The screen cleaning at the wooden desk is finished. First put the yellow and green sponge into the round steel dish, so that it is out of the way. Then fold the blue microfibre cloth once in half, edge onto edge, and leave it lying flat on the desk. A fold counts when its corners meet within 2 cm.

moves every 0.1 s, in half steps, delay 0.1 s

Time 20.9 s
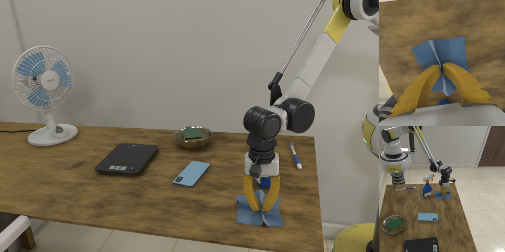C522 R542654464500600500402500518002e611522504

hold
hold
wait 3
R515462497502500513500
R534424494506500525500
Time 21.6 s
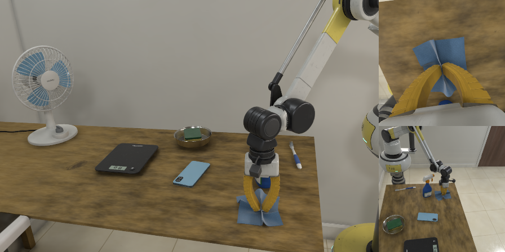C522 R542654464500600500402500518002e611522503

R567416490506500534500
R588442483506500534500
R601486481504500523500
R599524483502500511500
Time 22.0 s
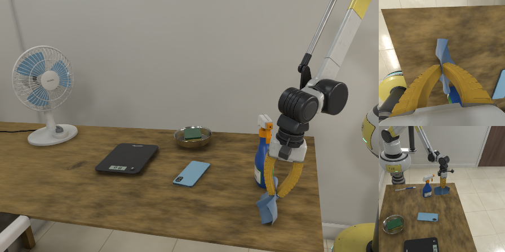C522 R554640462479598504404479518002e626504503

R586556485
R568568486
R538548493
R514522499
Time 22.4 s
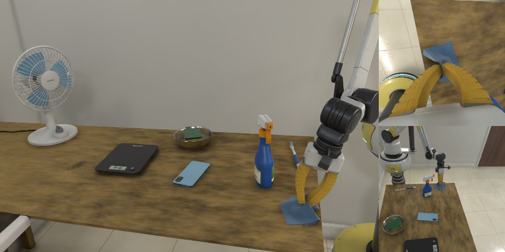C522 R572648459473596504405473518002e631506495

R502504500
hold
hold
hold
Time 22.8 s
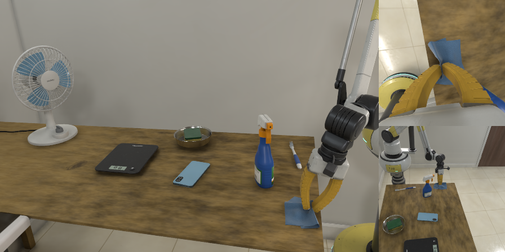C522 R574651458474597505405474518002e630507494

hold
hold
R486464501499500486500
R469430505495500471500
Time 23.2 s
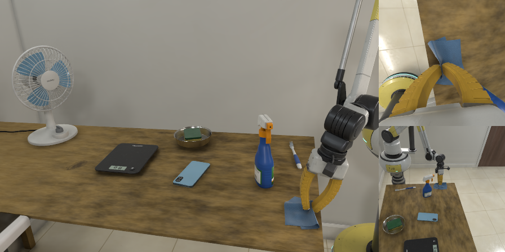C522 R573649458478597505404478518002e630506496

R441426514492500464500
R416444517492500464500
R397482518494500464500
R395516520492500464500
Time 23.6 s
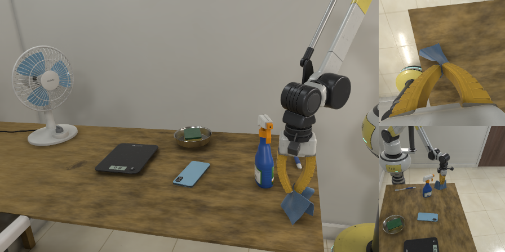C522 R560637461500600500402500518002e626503504

R401550519492500464500
R418568514493500468500
R446558509495500481500
R468538507
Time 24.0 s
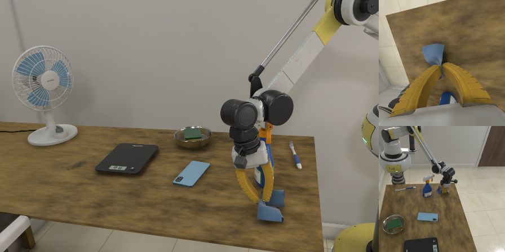C522 R541647464525597496405525518002e608525506

R487518504
hold
hold
R500498500
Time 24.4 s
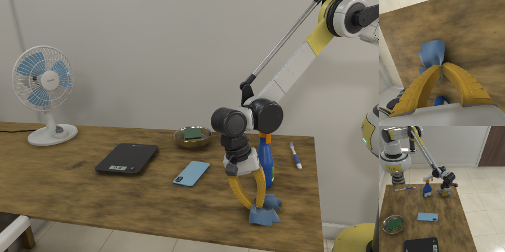C522 R538651465526597495405526518002e604533507

hold
hold
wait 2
R500470498501494514500
R501438496503488529500
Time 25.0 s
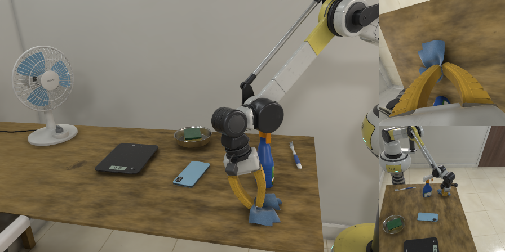C522 R538651465525597495405526518002e604533507

R503418494506486536500
R499426494506486534500
R499454496502490523500
R500482498500496510500
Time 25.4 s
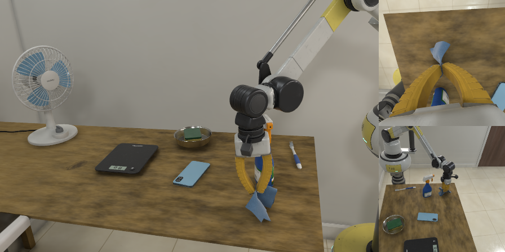C522 R538637464504600500401504509002e614515507

hold
hold
R502500500
hold
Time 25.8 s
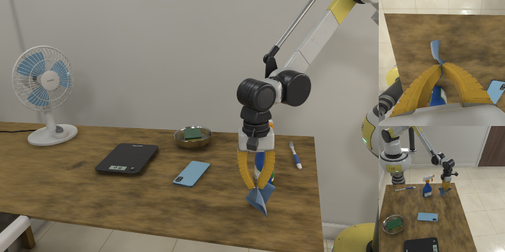C522 R538635463500600500400500507002e616512507

hold
hold
hold
hold
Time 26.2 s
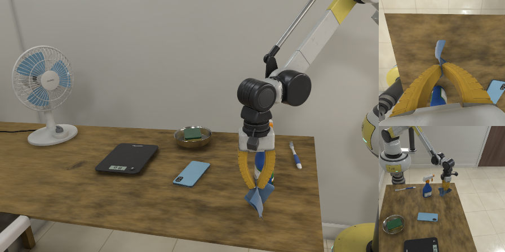C522 R538635464500600500400500507002e616512507

hold
hold
hold
hold
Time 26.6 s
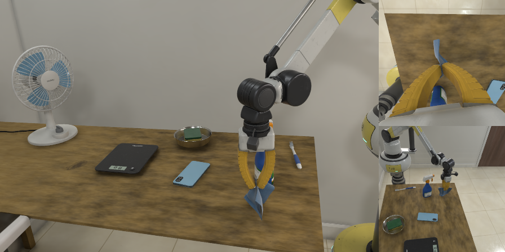C522 R538635464500600500400500508002e616512507

hold
hold
hold
hold
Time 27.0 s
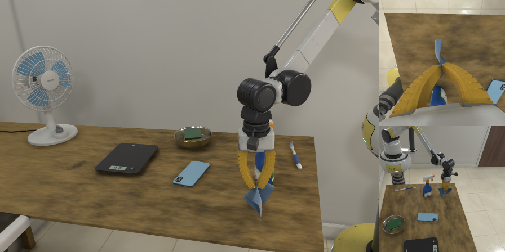C522 R538635464500600500400500508002e616512507

hold
hold
hold
hold
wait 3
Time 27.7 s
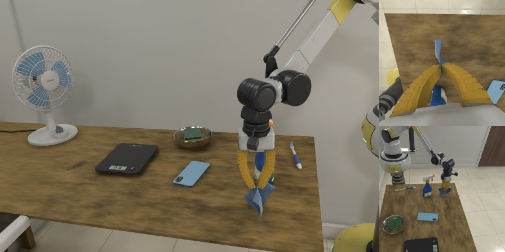C522 R538635464500600500400500508002e616512507

hold
R475510504487508496500
R452522510473518491500
R436530515467522490500
R441528512471520491500
R458520509493512495500
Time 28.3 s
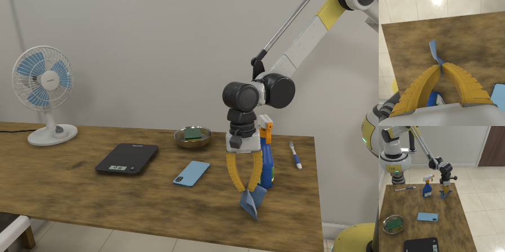C522 R529639465504598483402508518002e608520513

R474516508516504499500
R487512502530498501500
R489510502535496500500
R487512504536498500500
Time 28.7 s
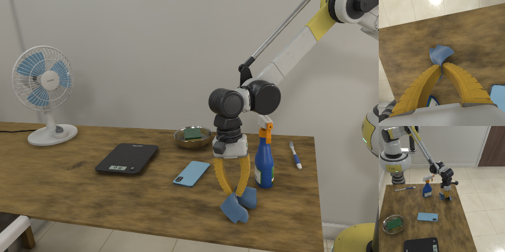C522 R524642467506600494403507522002e606527509

R483516503530498501500
R463534512507496507500
R445550523483496513500
R458538521482498511500
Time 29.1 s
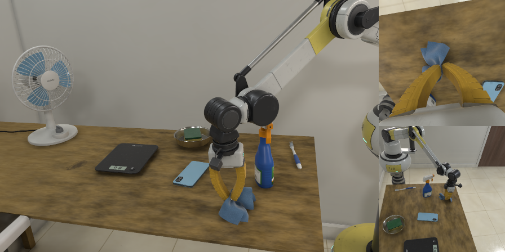C522 R520646468505600508402503521002e604535506

hold
hold
hold
hold
